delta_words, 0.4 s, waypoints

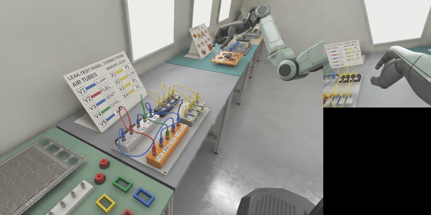R 312 257 1024, -52 72 -46, -67 -1 74, 17, tips 19 31 148, 21 81 150, 8 53 89, -13 48 80. Base. Camera 1410, -1 55 84, 100 2 0

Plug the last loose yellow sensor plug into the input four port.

R right 57 down 1 near 8 tipnear 1 ccw 1t500501501i500500500m500500500r500499500 B500500500
